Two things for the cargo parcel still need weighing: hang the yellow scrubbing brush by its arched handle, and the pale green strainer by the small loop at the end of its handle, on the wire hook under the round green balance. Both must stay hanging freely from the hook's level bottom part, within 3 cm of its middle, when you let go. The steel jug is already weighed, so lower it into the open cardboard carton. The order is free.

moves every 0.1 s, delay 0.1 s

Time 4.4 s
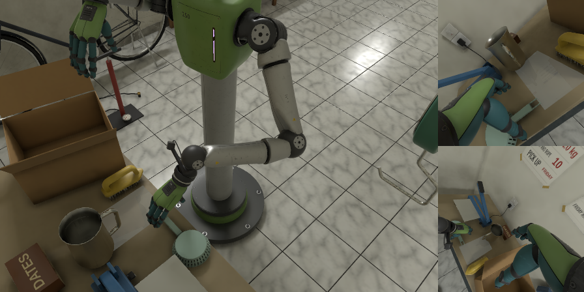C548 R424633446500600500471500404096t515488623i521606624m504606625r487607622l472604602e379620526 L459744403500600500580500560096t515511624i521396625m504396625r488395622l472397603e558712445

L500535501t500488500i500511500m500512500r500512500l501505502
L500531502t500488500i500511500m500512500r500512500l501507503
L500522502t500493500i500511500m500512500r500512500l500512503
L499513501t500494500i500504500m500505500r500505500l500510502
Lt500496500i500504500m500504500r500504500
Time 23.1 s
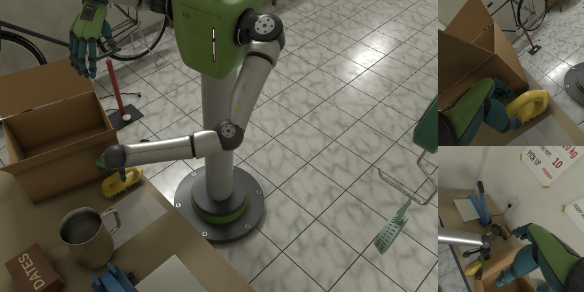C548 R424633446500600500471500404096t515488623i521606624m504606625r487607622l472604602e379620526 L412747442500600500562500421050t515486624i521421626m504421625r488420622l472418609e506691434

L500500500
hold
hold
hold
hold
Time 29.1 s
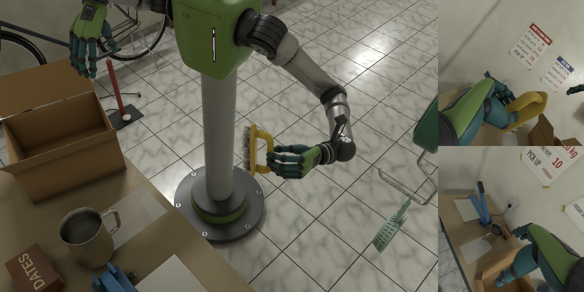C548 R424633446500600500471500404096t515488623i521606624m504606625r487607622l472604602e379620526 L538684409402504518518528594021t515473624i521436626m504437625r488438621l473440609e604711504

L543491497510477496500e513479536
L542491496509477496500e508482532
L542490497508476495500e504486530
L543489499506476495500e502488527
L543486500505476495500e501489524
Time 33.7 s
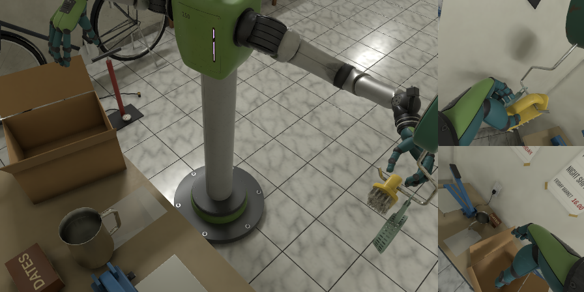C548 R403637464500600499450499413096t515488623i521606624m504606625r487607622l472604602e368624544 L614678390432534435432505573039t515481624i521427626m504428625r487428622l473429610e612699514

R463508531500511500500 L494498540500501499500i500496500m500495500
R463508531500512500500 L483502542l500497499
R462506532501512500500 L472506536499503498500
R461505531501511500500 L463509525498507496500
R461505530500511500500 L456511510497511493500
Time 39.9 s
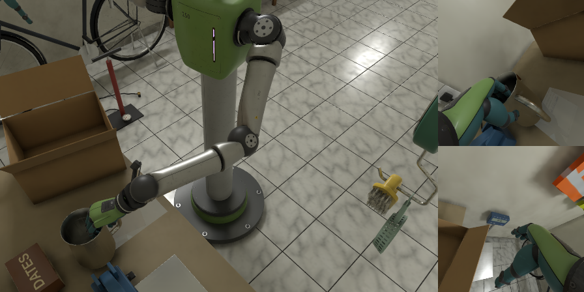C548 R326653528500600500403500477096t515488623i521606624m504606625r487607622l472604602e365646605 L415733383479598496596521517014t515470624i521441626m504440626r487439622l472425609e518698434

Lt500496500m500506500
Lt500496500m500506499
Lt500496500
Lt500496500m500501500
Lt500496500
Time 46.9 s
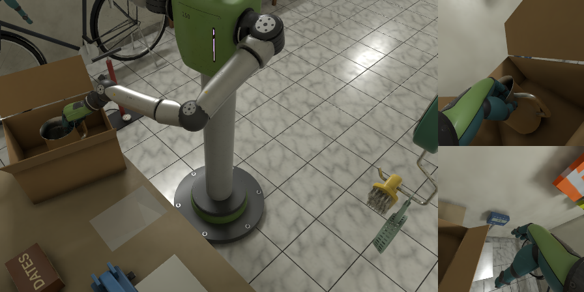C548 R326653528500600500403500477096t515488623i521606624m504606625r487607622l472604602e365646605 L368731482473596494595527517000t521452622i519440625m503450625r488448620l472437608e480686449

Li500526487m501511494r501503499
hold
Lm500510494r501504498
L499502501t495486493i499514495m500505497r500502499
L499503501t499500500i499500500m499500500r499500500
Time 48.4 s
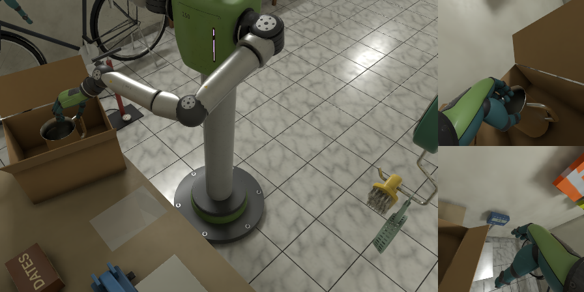C548 R326653528500600500403500477096t515488623i521606624m504606625r487607622l472604602e365646605 L368714482473596494595528516040t516479624i521421625m504427625r488429621l473420609e479678446

L500450502i500504500l500503500e494455494
L499454500l500503500e496454496
L498463499e498463498
L498474499
L499486500
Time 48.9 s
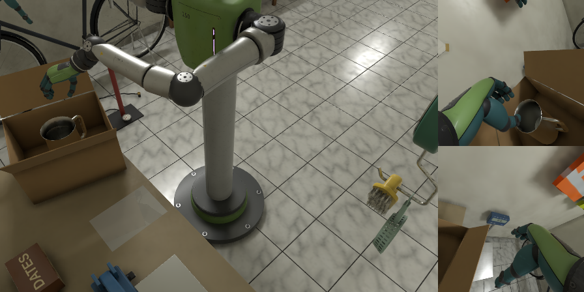C548 R326653528500600500403500477096t515488623i521606624m504606625r487607622l472604602e365646605 L368691482473596493595528516040t515480624i521425625m504426625r488426621l473423609e477656444

L500495499
hold
hold
hold
L500500500
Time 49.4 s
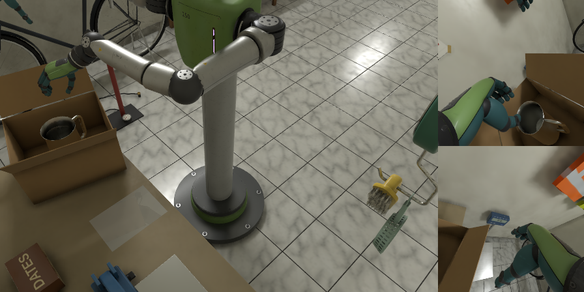C548 R326653528500600500403500477096t515488623i521606624m504606625r487607622l472604602e365646605 L368688482473596493595527516040t515480624i521425625m504426625r488426621l473423609e477654444

hold
hold
hold
hold
hold
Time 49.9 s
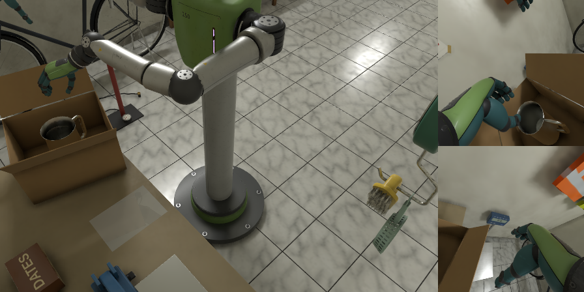C548 R326653528500600500403500477096t515488623i521606624m504606625r487607622l472604602e365646605 L368688482473596493595527516040t515480624i521425625m504426625r488426621l473423609e477654444

done
